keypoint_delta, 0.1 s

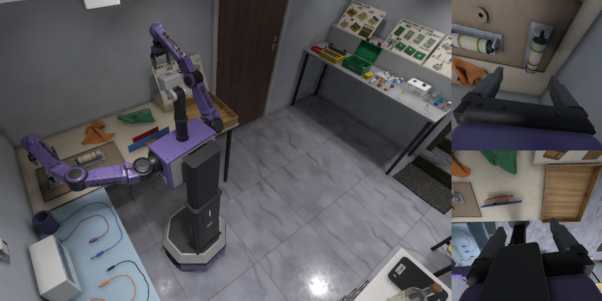R -349 847 1490, 0 100 0, 70 0 72, 94. L -952 1170 963, -21 94 28, -80 0 -60, 94. Base. Camera 1372, 4 73 68, 100 -6 0

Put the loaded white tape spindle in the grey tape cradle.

done
